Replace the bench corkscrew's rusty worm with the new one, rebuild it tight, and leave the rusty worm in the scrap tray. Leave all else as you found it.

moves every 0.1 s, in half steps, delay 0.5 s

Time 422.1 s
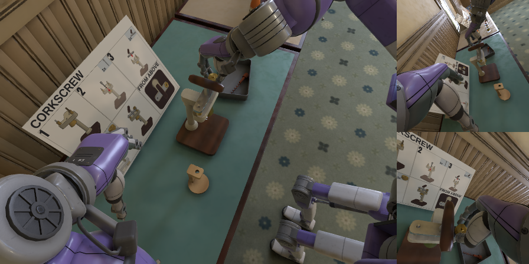C562 R508617353500600500435500576017t515530624i524562625m507563625r490543556e581572384 L468594280500600500495500400096t515512623i524395624m506394625r490460566e506592219

hold
R502498500500502500500
R504498501500512500500
R504498501500524500500
R504498501500528498500
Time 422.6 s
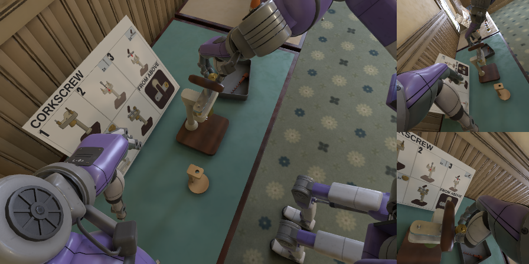C562 R508617352500600500435500576017t515530624i522563625m504562625r490543556e581572384 L468594280500600500495500400096t515512623i524395624m506394625r490460566e506592219

R504498501500526498500e486488480
R504498501500516500500
Rt504534484
hold
hold
Rt503534484m502484492
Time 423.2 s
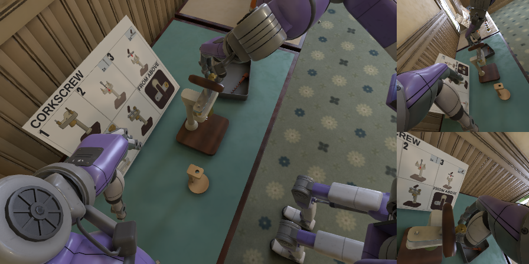C562 R508617352500600500450500587017t516530624i522563625m504562625r490543556e578571381 L468594280500600500495500400096t515512623i524395624m506394625r490460566e506592219

hold
hold
hold
hold
hold
Rt502534485
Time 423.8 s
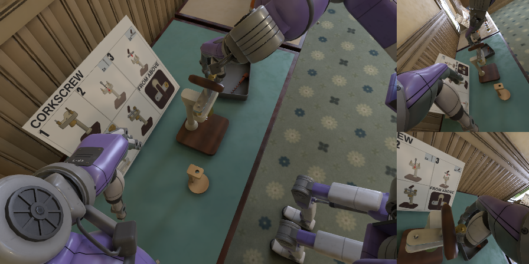C562 R508617353500600500452500588018t516530624i523563625m506563625r490543556e578570380 L468594280500600500495500400096t515512623i524395624m506394625r490460566e506593219

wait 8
Rt501534485m499484493
hold
hold
hold
hold
hold
hold
hold
